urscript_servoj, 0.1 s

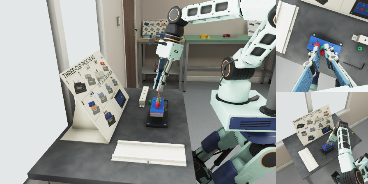R joints -99 49 -119 131 59 76 107, 377 107 1009, 26 16 -95, 51 -86 -1, 14. Torso joints 280. Camera 389 923 1314, 9 -92 -38, -100 -8 -2
servoj([-1.7300, 0.8620, -2.0803, 2.2863, 1.0377, 1.3308, 1.8635])
rq_move(228)
set_torso([0.280])

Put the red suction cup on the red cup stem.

servoj([-1.7585, 0.8581, -2.0314, 2.2866, 1.0902, 1.3070, 1.8251])
rq_move(255)
